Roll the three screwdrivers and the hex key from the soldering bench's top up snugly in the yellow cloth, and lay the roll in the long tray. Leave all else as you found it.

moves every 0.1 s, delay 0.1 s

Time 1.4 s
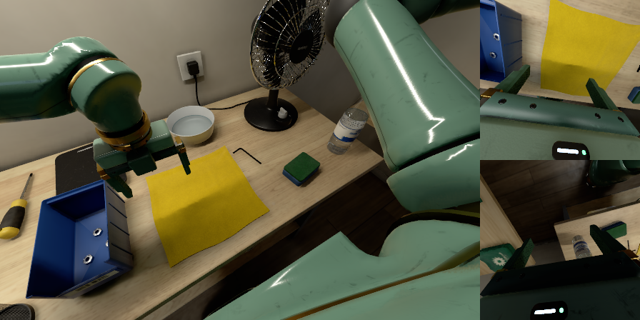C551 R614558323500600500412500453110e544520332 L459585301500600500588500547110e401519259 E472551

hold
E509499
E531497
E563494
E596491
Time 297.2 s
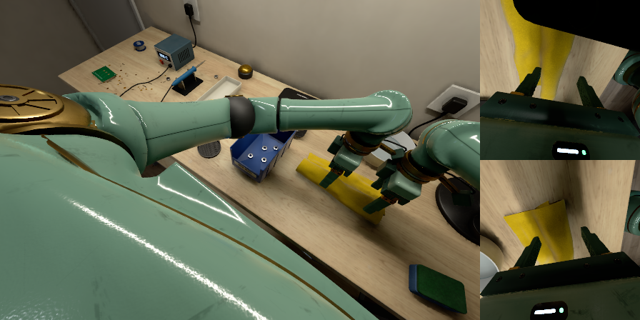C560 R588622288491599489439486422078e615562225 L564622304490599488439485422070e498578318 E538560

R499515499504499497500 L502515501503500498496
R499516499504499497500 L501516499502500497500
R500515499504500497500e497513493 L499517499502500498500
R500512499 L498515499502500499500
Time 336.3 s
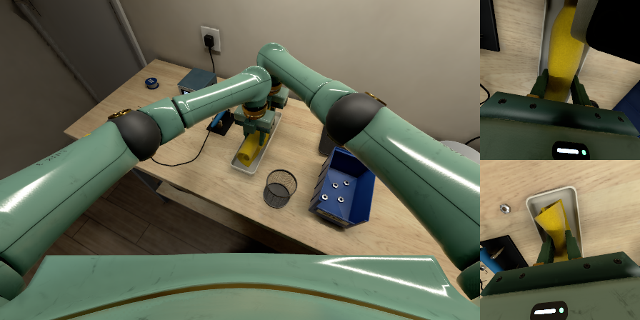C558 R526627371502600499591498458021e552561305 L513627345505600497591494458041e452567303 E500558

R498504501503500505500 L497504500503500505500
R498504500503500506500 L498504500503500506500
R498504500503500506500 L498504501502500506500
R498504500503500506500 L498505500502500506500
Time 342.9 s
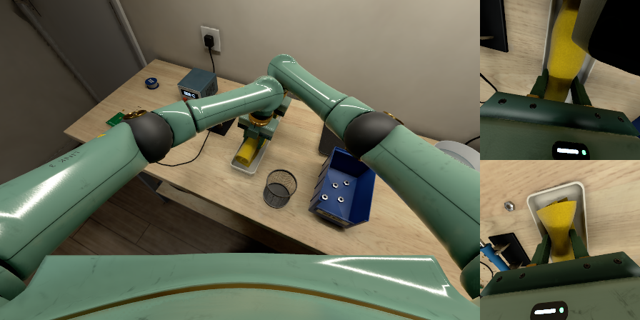C558 R524631371488599507589514458037e563568303 L512630346491599505590511458041e458567302 E500558

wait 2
R500500500500500500503
hold
R500501500501500501504 L500500499500500501500
R500502500501500503500 L500502499501500503500
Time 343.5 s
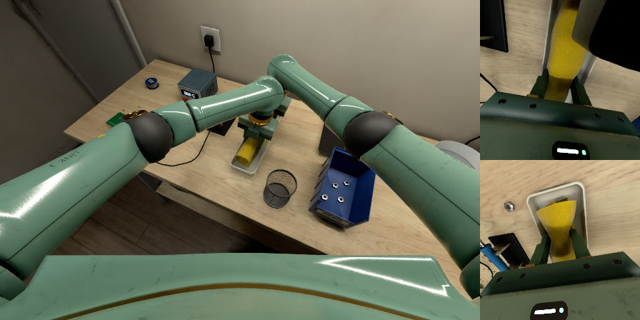C558 R524631371487599507589515458042e563569303 L512631346490599505590511458041e459567302 E500558

R500503500501500503500 L500503499501500503500
R500503499502500503500 L501503499501500503500
R500503499502500503500 L500503499501500504500
R500502499501500504500 L500502499502500504500
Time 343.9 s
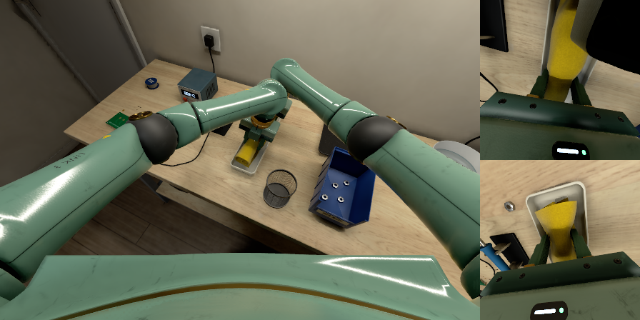C558 R524633371482598510589520458042e566571302 L512632345485599507589517458041e462567301 E500558

R500501499501500503500 L500502500502500503500
R500502500502500503500 L500502500501500503500
R500502500502500503500 L500502499501500503500
hold
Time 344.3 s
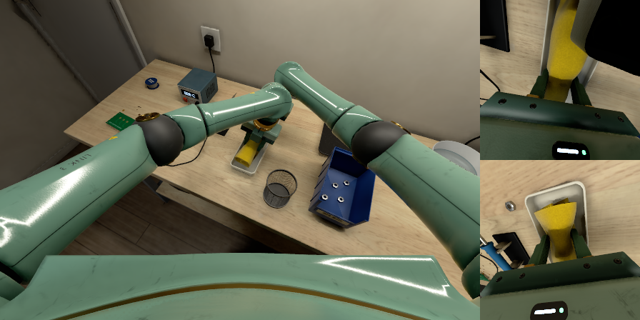C558 R524633372478597512588525459042e568573300 L512633346480598509589522459041e464567300 E500558

R500501499500500501500
hold
hold
hold
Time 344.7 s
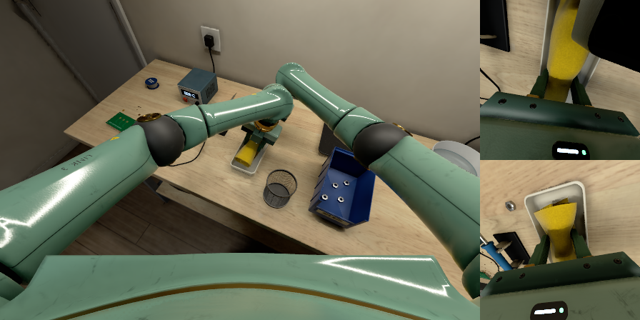C558 R524633371477597512587526459042e569573300 L512633345480598510589522459041e464567300 E500558

hold
hold
hold
hold
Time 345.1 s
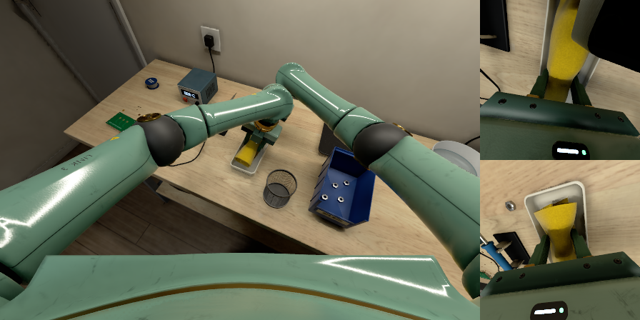C558 R524633371477597512587526459042e569573300 L512633345480598510589522459041e464567300 E500558

hold
hold
hold
hold
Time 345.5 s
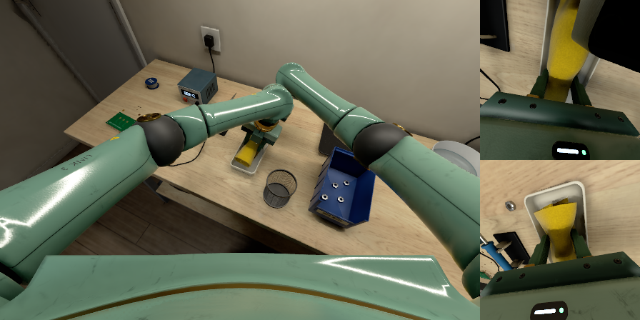C558 R524633371477597512587526459042e569573300 L512633345480598510589522459041e464567300 E500558

hold
hold
hold
hold
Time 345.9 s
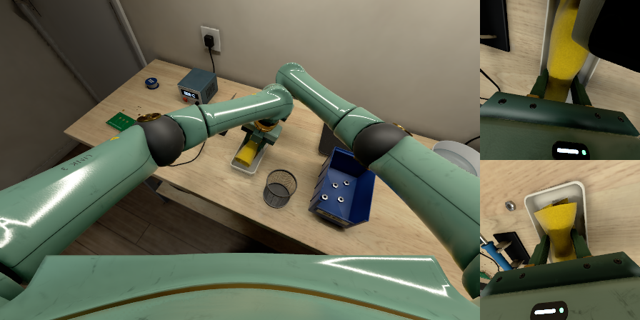C558 R524633371477597512587526459042e569573300 L512633345480598510589522459041e464567300 E500558

hold
hold
R500500500500500500505 L500500500500500500514
R500500499500500500507 L500500500500500500509
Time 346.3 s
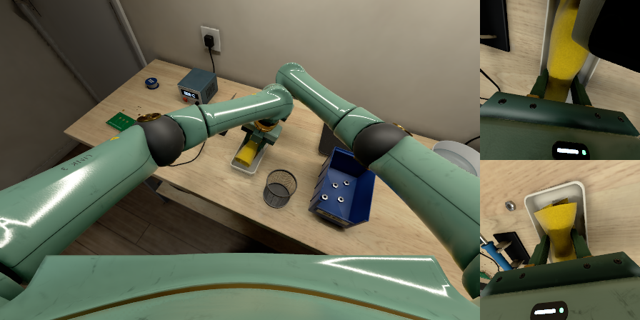C558 R524633371477597512587526459042e569573300 L512633346480598510589522459046e464567300 E500558

R500500499 L500499500
R501499500500500500508 L500497500
R501496499 L501494499
R502492499 L501492499
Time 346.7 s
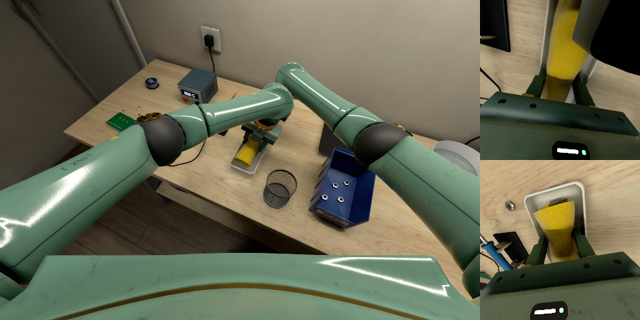C558 R525633371477597512587526459050e569573300 L512632345480598510589522459050e464566300 E500558

R502488499 L502489499
R502485499500500500504 L503487498500500500504
R504483498500500499500 L504484498
R505480498499500498508 L504480498499500499508
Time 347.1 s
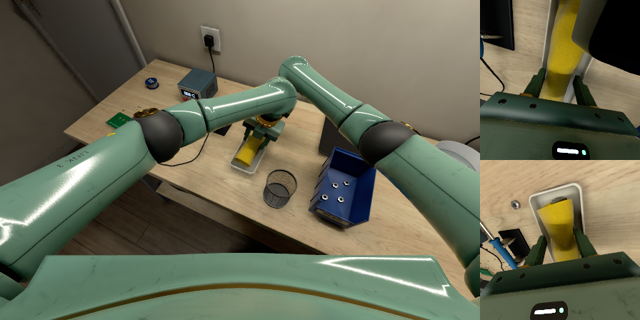C558 R526627371478597512587525459054e573572300 L514627345480598510589522459054e464564301 E500558

R503476498498500498500 L502476498498500498500
R502474499498500497510 L500475499498500497510
R501473500498500496500 L500474499498500496500
R501475499497500495508 L502473498497500495508
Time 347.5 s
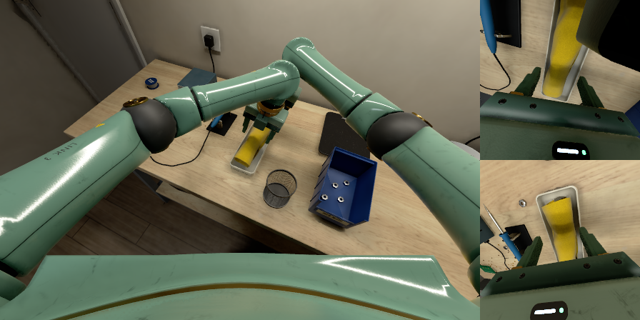C558 R527616370482598509588520458072e573566303 L514616345485599507589517458072e460560304 E500558

R501476499497500495500 L502474499497500495500
R501479499498500496500 L501478498498500496500
R500485499498500497500 L501484498498500497500
R500491499 L501490499
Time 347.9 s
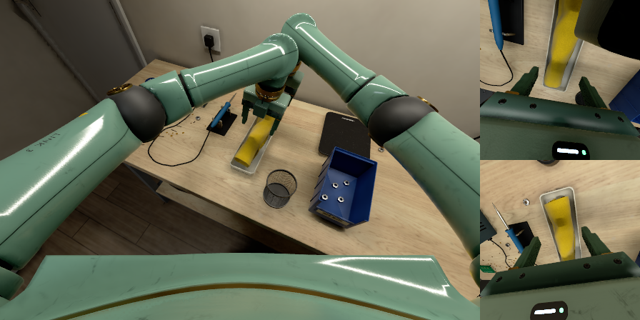C558 R527607370488599506589513457080e571561305 L515606344491600504590509458080e457556306 E500558

R500495499499500499500 L501495499499500499500
hold
hold
hold
hold
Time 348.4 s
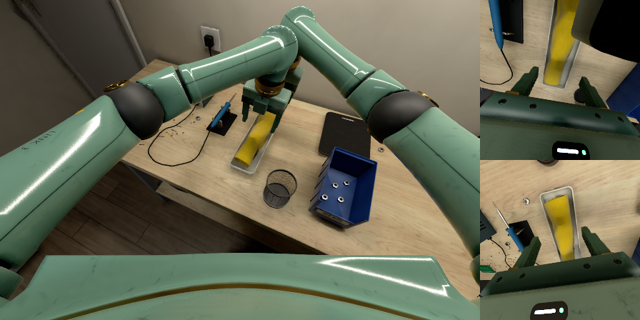C558 R527606370489599505590512457080e570560306 L515605344492600503590508458080e457555306 E500558

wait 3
R503496495500502499504 L496496498500502500504
R507491491500504498500 L492491495500505499500
R513486487499506497500 L489487493499507498500
R516482482498509497500 L487484492499509498503
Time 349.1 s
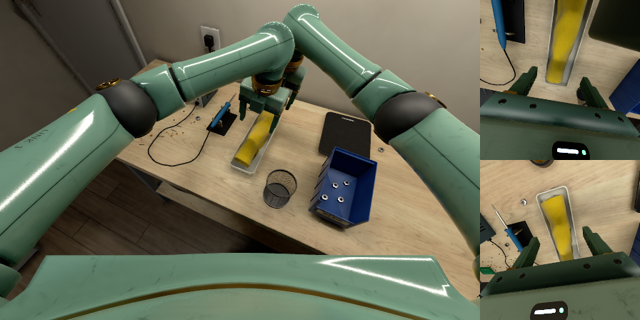C558 R531602367492600505587510452084e576559305 L512602342494600503587507452084e452555307 E500558

R519479478497511497500 L485482492499511498500
R522477474497512496505 L483482490498512498503
R521479472497512496500 L482483489497512497500
R520483470496512496503 L481484488498512498500
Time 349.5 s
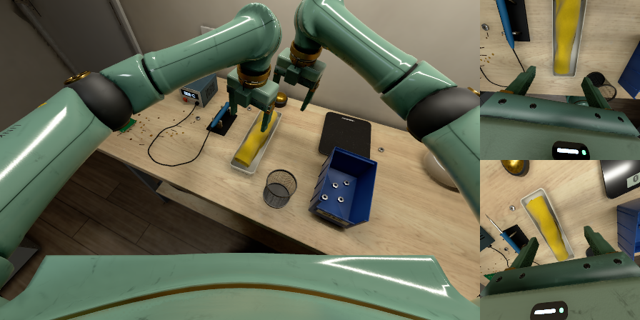C558 R539593356498600503578504437089e589555302 L505594338499600502578502437090e441552309 E500558

R521485470497512498500 L480485488499512499500
R522486471498512499503 L479486489499512500505
R521487470498513500500 L479488489499513500500
R520488470499513500500 L478489488499513500503
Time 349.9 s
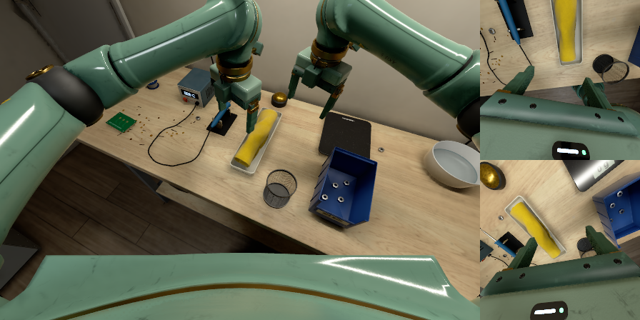C558 R548588343500600501565501424095e602548297 L496588334500600501564501423095e430550308 E500558

R519490468499513500500 L476489487499513500500
R518492467499513500504 L476490488499512501500
R515493470499511500500 L479493489499511501500e481500495
R512495475499509500500 L483496491499509501500
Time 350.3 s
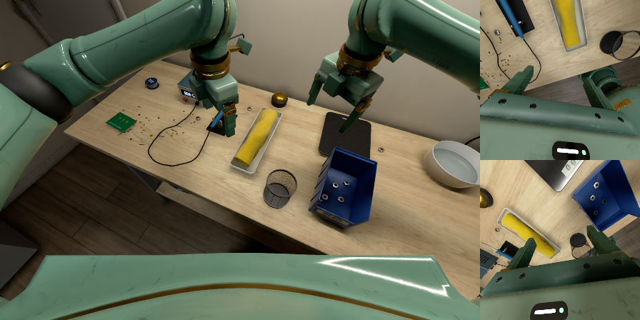C558 R556584330500600502549501413099e614544288 L486584329500600501549501413098e420549307 E500558

R509497481499507500500 L488498494499507500500
R506498485499505500500 L491498496500505500505
R503499491
L499499499500500500497
